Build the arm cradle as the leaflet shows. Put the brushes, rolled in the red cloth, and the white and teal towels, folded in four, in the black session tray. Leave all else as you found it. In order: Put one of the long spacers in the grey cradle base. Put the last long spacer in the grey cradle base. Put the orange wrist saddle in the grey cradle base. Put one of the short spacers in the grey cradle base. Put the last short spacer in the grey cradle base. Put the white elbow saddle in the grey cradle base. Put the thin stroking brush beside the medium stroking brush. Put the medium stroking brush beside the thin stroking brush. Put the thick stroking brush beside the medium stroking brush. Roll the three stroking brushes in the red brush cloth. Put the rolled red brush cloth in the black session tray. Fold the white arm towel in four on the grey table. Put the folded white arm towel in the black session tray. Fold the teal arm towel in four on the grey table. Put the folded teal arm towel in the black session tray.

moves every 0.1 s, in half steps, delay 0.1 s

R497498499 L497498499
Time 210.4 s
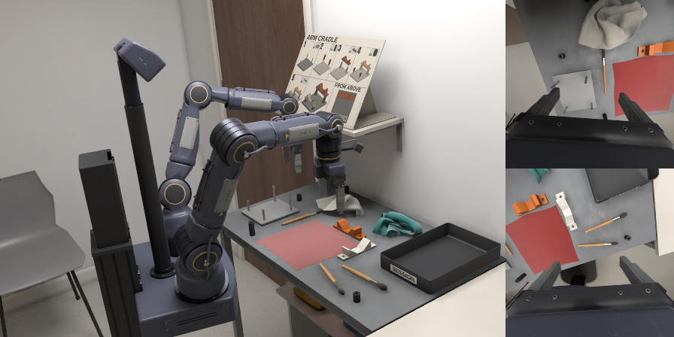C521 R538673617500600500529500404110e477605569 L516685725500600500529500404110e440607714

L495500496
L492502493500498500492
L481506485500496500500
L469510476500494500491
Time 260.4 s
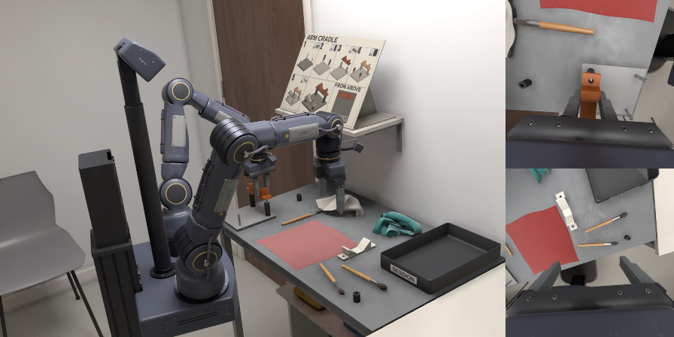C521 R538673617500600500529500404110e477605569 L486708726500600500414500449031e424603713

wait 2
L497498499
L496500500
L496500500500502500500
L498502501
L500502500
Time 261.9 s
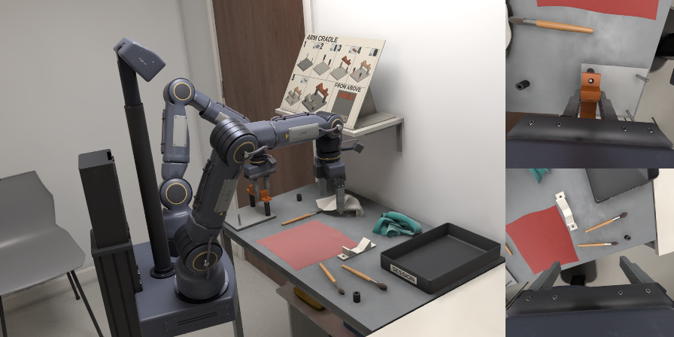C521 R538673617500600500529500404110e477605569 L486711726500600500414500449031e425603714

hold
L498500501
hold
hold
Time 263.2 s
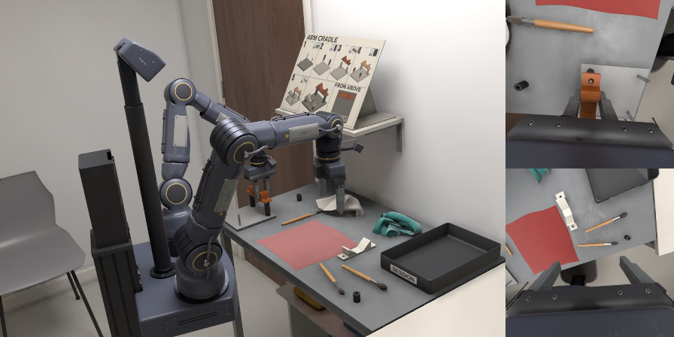C521 R538673617500600500529500404110e477605569 L486712726500600500414500449031e426604714

L499506498
L499506498
L499508498
L499506498
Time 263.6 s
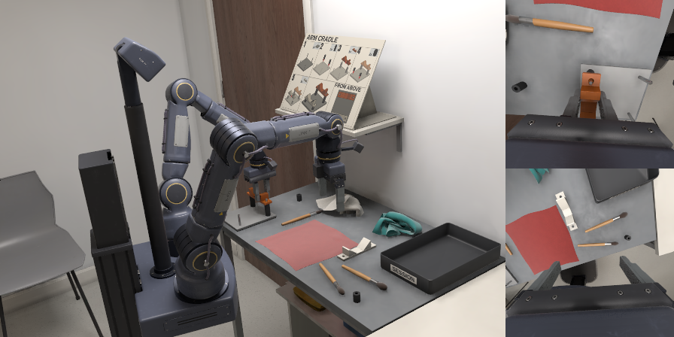C521 R538673617500600500529500404110e477605569 L486714726500600500414500449031e427604714

L499508498
L500510500
L500512500
hold
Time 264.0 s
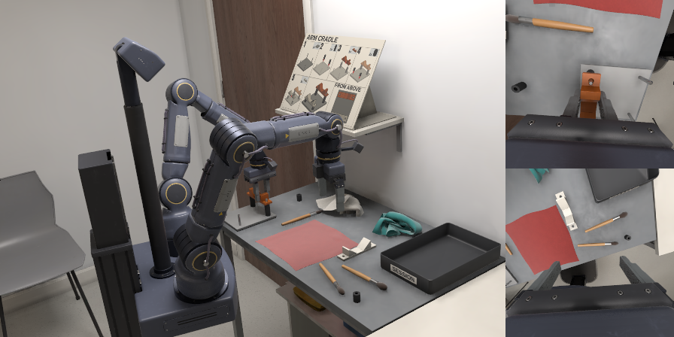C521 R538673617500600500529500404110e477605569 L486714726500600500414500449031e427604715

hold
L499510498
L499506498
L499504498
L499502498499500498521
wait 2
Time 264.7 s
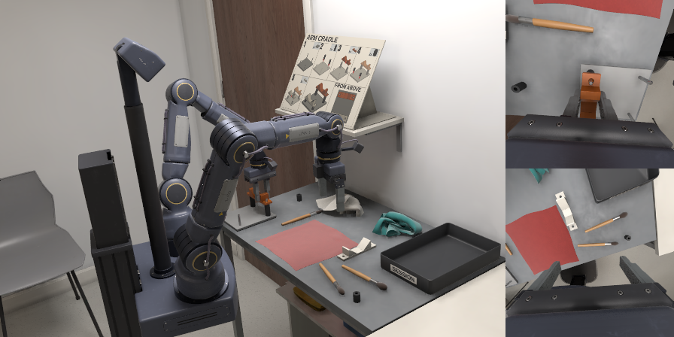C521 R539673617500600500529500404110e477605569 L486714726500600500414500449034e427604715

hold
hold
hold
R498500496 L498492501
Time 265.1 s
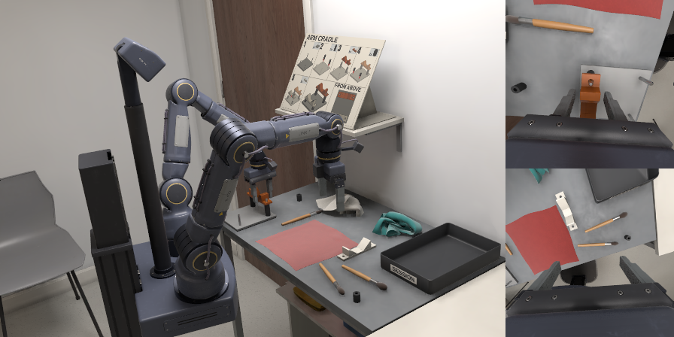C521 R538673617500600500529500404110e477605569 L486714726500600499414500449052e427604715

R500502496 L498486501
R501504493 L497476499
R500508491500498500495 L499468498
R501512486500496500500 L501464502500496500500
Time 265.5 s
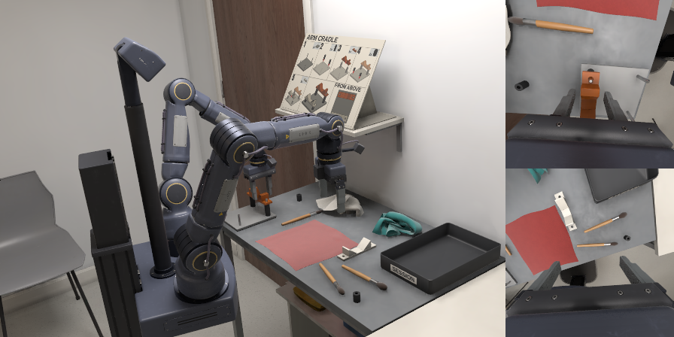C521 R539674616500600500530500405110e477605569 L486709726500600499414500449052e424603714

R504514482500496500491 L506466506501488502500
R503516480 L512478509500480500500
R504522478500496500494 L517490514500474500500
R505526475500494500500 L516494517500470500500
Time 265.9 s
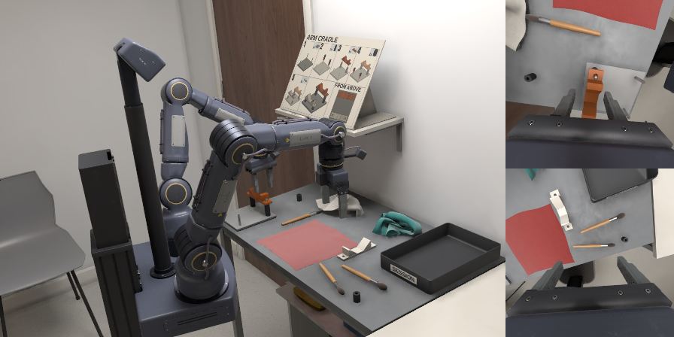C521 R540678612500600500532500405095e477605567 L488704728500600500422500438052e424603713

R506528469500494500494 L517496516500468500500
R505528468500496500500 L516498517500468500500
R506528469501496497494 L516500517500468500500
R506526469501494497500 L517502516500470500500
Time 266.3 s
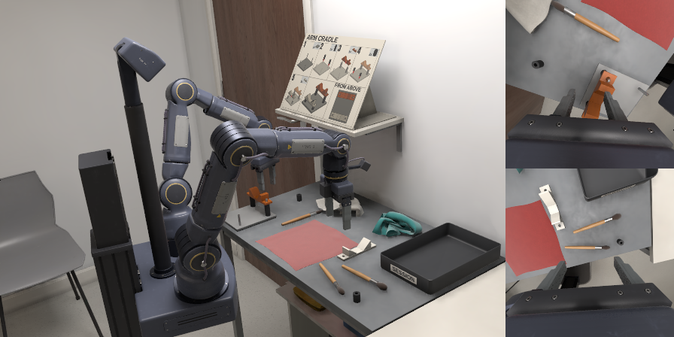C521 R542685605500600500536500407083e477605565 L492704732500600499440499420052e428604714

R507526467500494500495 L519502515500470500500
R507530467500494500500 L518502517502468499500
R506532469500494500494 L517504518502468499500
R506530469500494500500 L516510517500468500500
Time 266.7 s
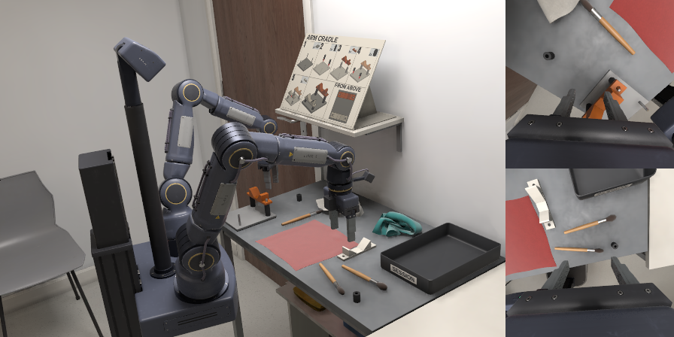C521 R544692598500600500541500409072e478606564 L497705736500600500461500408052e433605715

R505528468500494500494 L517516514500468500500e533508498
R505530468500494500500 L517518514500468500500
R504532466499494498494 L517520514500468500500
R505532468499496498500 L517522514500468500500
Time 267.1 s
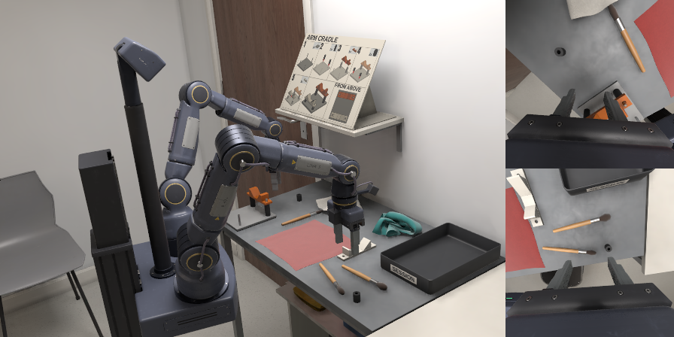C521 R545699591500600500545500411060e480607562 L501709739500600499485499401052e440608715

R504530470500496500494 L517520514502470499500
R504532473500494500500 L517518514501468497500
R504534473500494500497 L517520514499468498500
R501532477500494500500 L517520514500468500500
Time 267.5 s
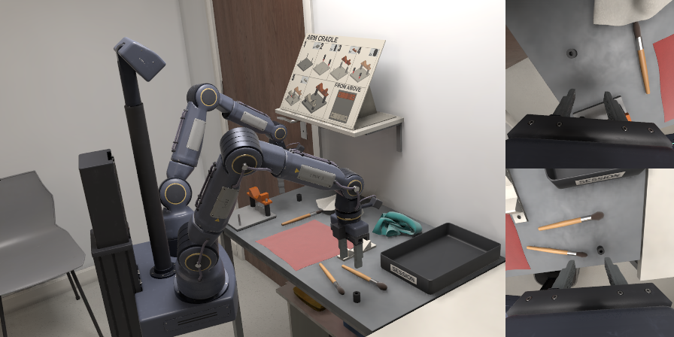C521 R546706585500600500548500412051e482609561 L505714742500600499509499400052e446610716

R500532479500496500497 L520520516500468500503
R503530485499496498500 L527516520500470500500
R505528488499496498500 L531514524500470500495
R503524489500496500500 L538514527500470500500
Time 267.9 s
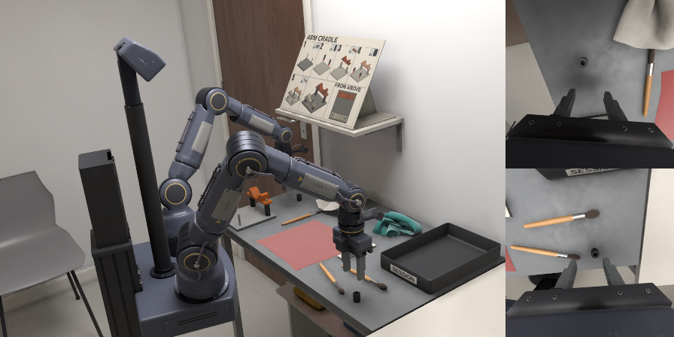C521 R547714581500600500551500414048e485611560 L511718747500600499533500406052e454615716

R501520490500498500496 L540514528500472500492
R501516493500498500500 L537510526502476499500
R501512493 L528508522502480499500
R502508495 L519506515499488498500
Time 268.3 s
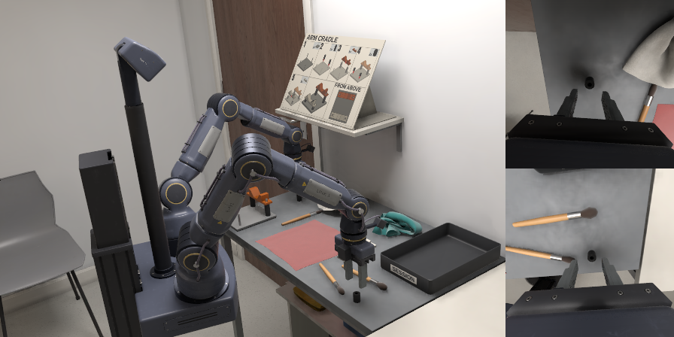C521 R548718579500600500553500415044e487613560 L519721752500600500550500414044e462621718

L510504510499494498500
L505500504
R497498499 L500498500502498499500
hold
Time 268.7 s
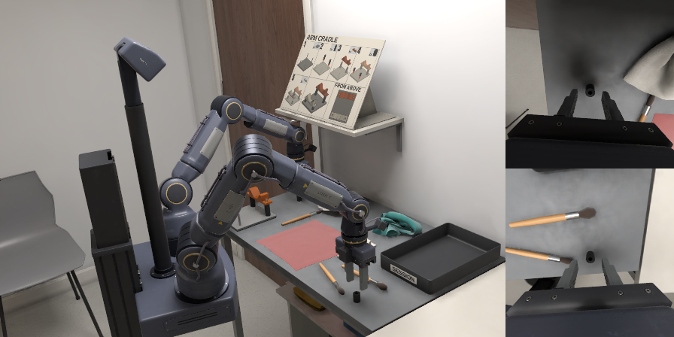C521 R548718579500600500553500415044e488613560 L521721754500600500553500415044e463623718

L497498499500500500500
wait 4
R497498499
hold
hold
hold
R497502499 L500500500
R497506499500500500503 L499502498500500500503
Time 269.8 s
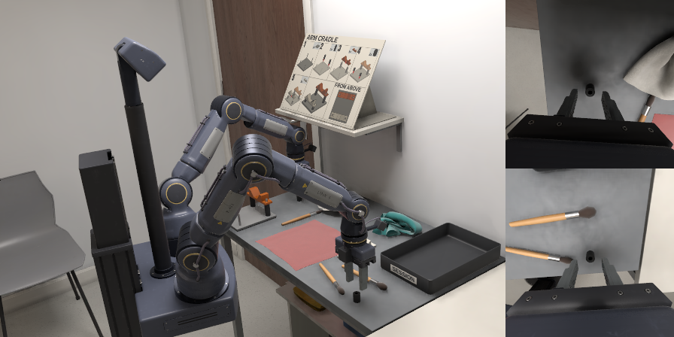C521 R548718579500600500553500415044e488613560 L521721754500600500553500415044e463623718

R497510499 L499506498
R498512501502500499496 L499508498500500500495
R499516498 L499510498
R500520496 L498514496500500500491
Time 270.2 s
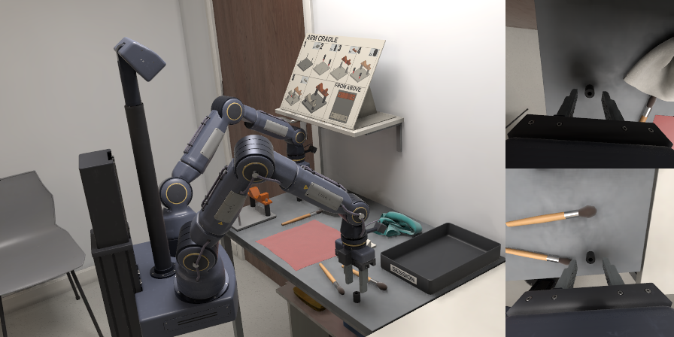C521 R548721579500600501553500415047e489614559 L521723754500600500553500415047e464624718

R500522496500500500496 L498516496
R499520498500500500496 L499516498
R497518499 L499512498
R499516498 L497508499
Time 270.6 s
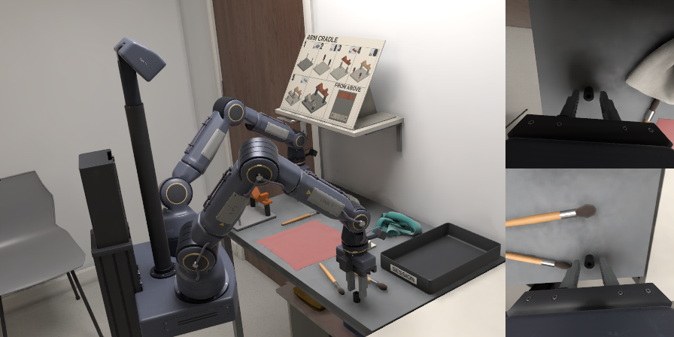C521 R548726578500600501553500415036e492616559 L521727753500600500553500415037e465625719

R500512500 L498506501
R498506501 L500504500
R498502501 L499500498500500500503
hold
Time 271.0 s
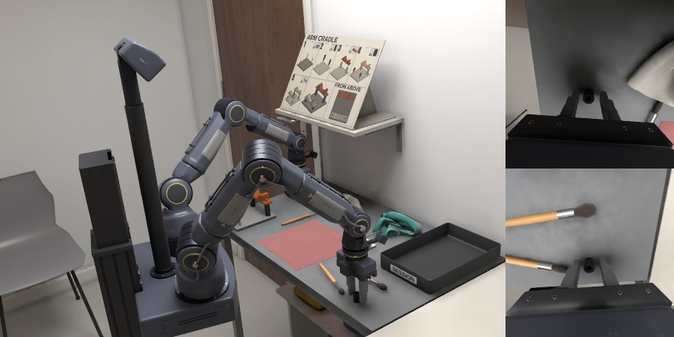C521 R548728578500600501553500415036e493617560 L521728753500600500553500415037e466626719

hold
R500498500499500498491 L498500501500500500491
L498500501500500500491
hold
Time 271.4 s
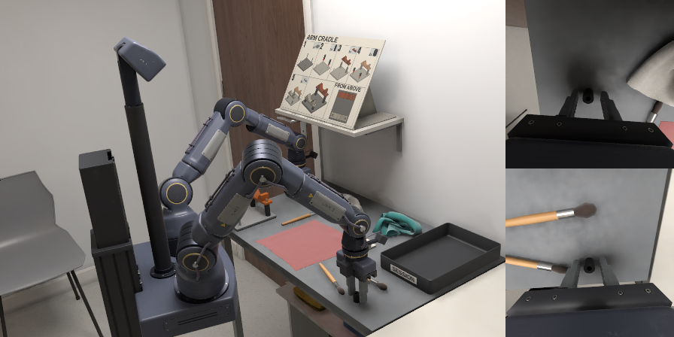C521 R548728578501600500553500415036e493617560 L521728753500600500553500415040e466626719

R497498499
R497498499500500500491 L499498498499500498491
hold
R498498501500500500491 L498498501500500500491
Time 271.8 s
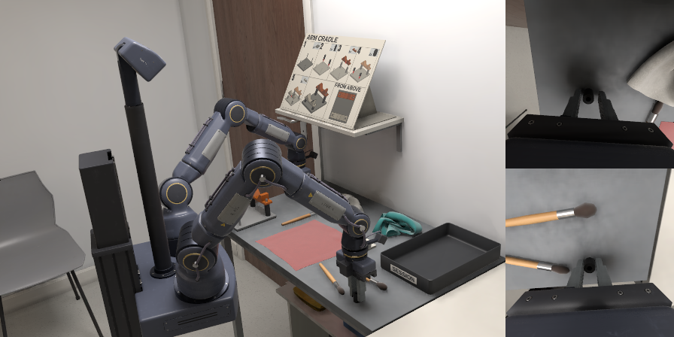C521 R548728578501600500553500415020e493616560 L521728753500600499553499415031e465625719

hold
hold
R499500498 L497498499502500499491
R499500498500500500492 L497498499502500499491
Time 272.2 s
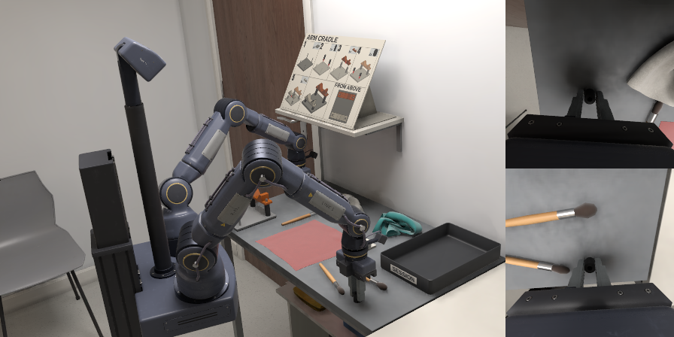C521 R548728578501600500553500415018e493617560 L521728753500600499553500415022e465625719

L499498498500500500500
hold
L498500501500500500491
hold
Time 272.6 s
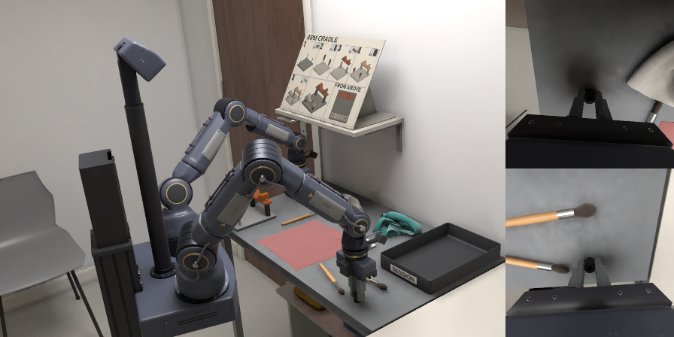C521 R548728578501600500553500415018e493617560 L521728753500600500553500415019e465625719

hold
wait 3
R497496499 L496494497
R497492499 L495488498
R497484499 L492476498
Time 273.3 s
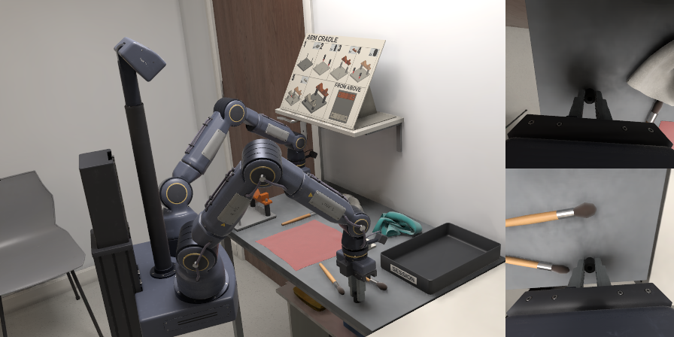C521 R548728578500600500553500415018e492616560 L521727753500600500553500415018e465625719

R498476501 L486468494
R496470502 L473466487
R495466503 L461468482
R491466509500498500500 L452472478
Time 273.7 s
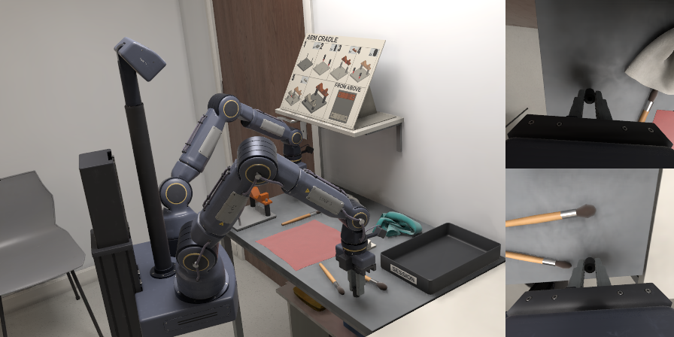C521 R548722578501600500553500415018e489614560 L515720751500600500553500415018e459618717

R487468518500496500500 L446476475
R480472527500494500500 L442476477
R476476531500494500500 L444472480
R473482538500494500500 L451462485
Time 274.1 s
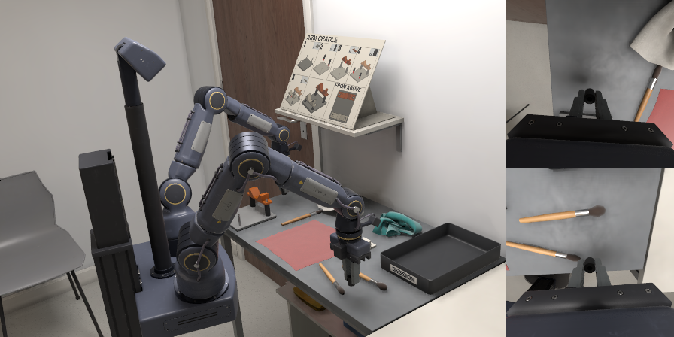C521 R544715584501600500556500417018e485611561 L503715746501600500553500415018e448610714

R469488544501492502500 L459452488
R468490547500490500500 L463448486
R467490548500492500500 L465450485
R467492548500492500500 L460456485
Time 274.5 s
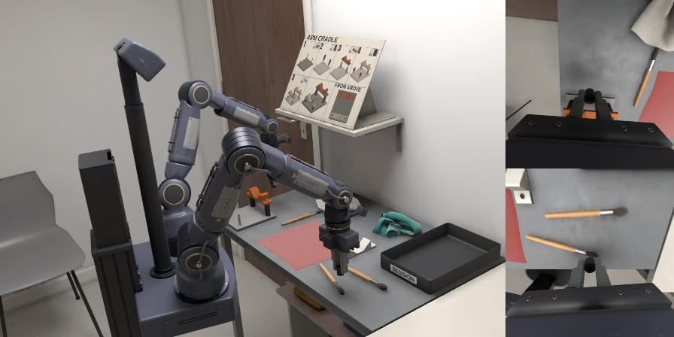C521 R537713594500600500561500421018e482608563 L495704743501600500553500415018e436605711

R469494548500490500500 L455462483
R468494549500490500500 L447474481
R465492549501492502500 L442484481
R466492546503492501500 L439492483
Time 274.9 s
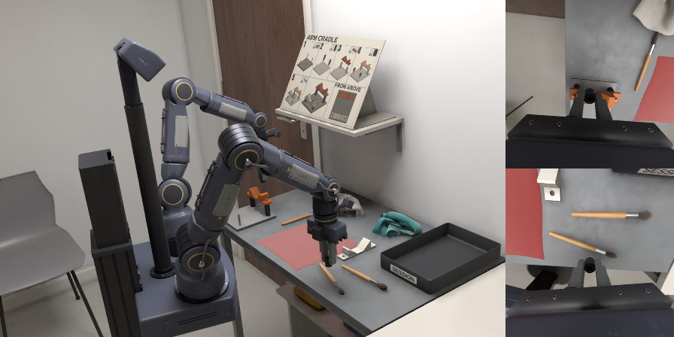C521 R531712605500600500567500425018e481607566 L484698739500600500553500415018e422601710

R469492544502492499500 L440496482
R468492547500490500500 L440496482
R466492546500490500500 L440498482
R466490546500492500500 L440504482
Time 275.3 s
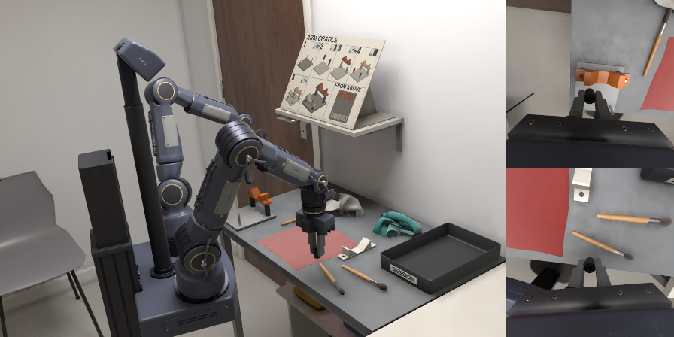C521 R524711615500600500572500430018e480606568 L471698735500600500553500415018e408601709

R466488546500492500500 L438510479
R467492545500492500500 L442516477
R469494544500492500500 L444522476
R473494538500492500500 L447524478
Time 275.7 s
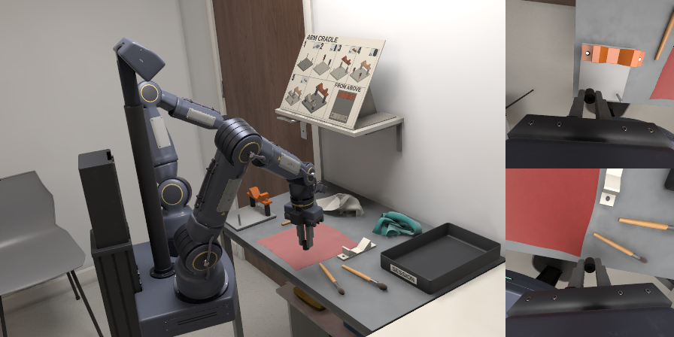C521 R517709625501600500576499435018e480605572 L458702731500600500553500415018e395602707

R476494531501494502500 L451522481
R480496522503496501500e506502503 L461520487
R486496517502496499500e505502502 L472520490
R491498512e503502505 L486518494
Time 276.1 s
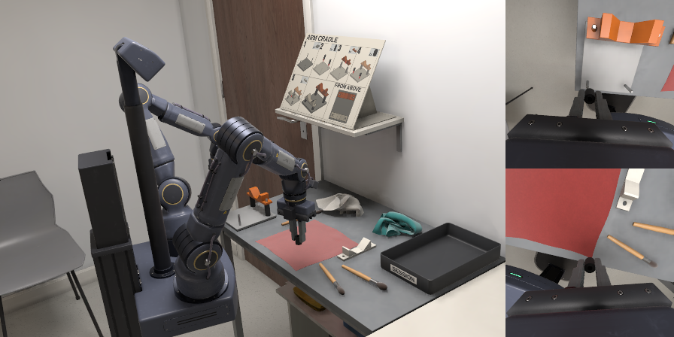C521 R513708631500600501578500437018e481605574 L450706728500600500553500415018e390603706

R493498508500498500500 L495512498
L499506498
hold
hold
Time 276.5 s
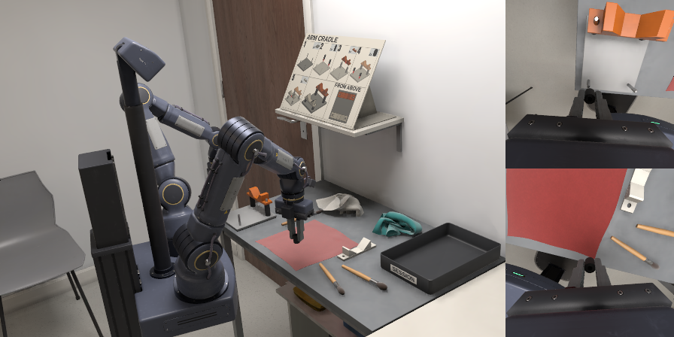C521 R512708632500600500579500439018e482606574 L449709727500600500553500415018e390603706

hold
L497500499
L498504501
L498506501
L498508501
L499512503
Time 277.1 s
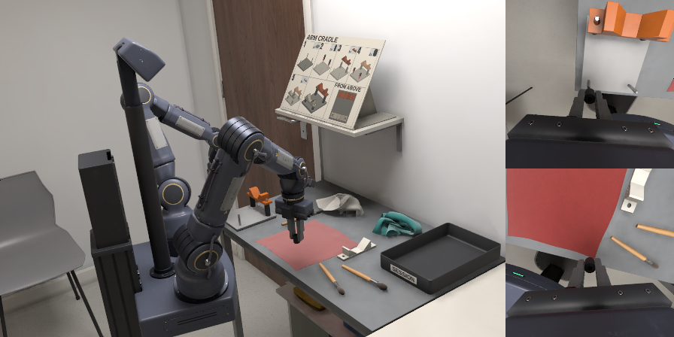C521 R512708632500600500579500439018e482606574 L449710728500600500553500415018e392603706

L499512503
L499510503
L498508501
L498506501
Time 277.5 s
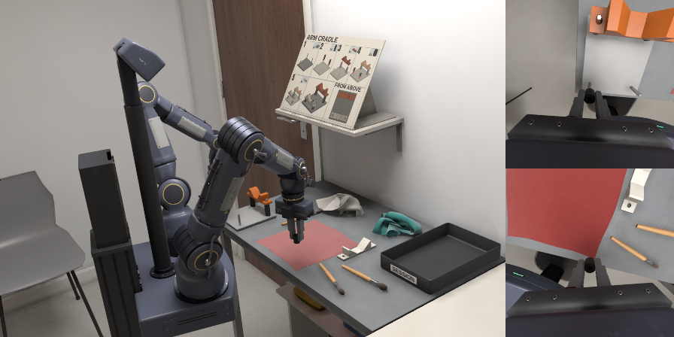C521 R512708632500600500579500439018e482606574 L449712729500600500553500415018e395602707

hold
hold
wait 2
L499500498
hold
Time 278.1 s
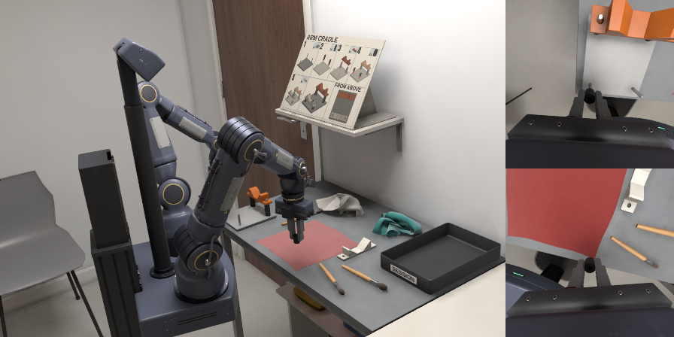C521 R512708632500600500579500439018e482606574 L449713729500600500553500415018e396602707

L499502498
hold
L499500498
L499502498
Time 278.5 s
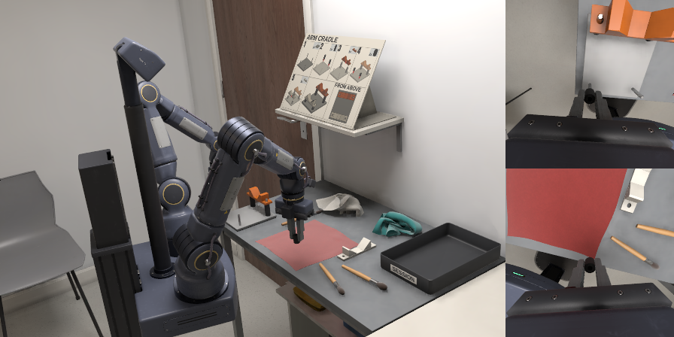C521 R512708632500600500579500439018e482606574 L450714729500600500553500415018e396602707

L499504498
L497504499
L497504499
L499504498
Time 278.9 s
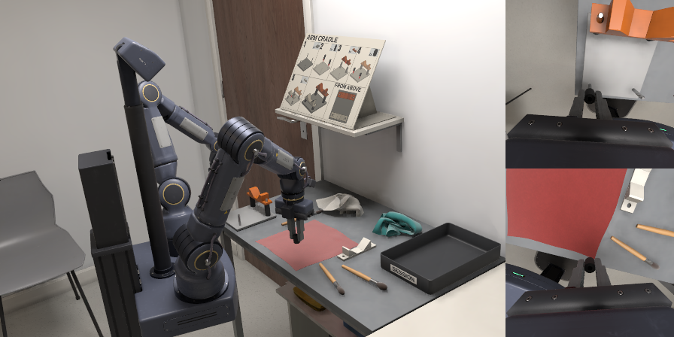C521 R512708632500600500579500439018e482606574 L450715729500600500553500415018e398602707

hold
L499502498
L497502499
hold
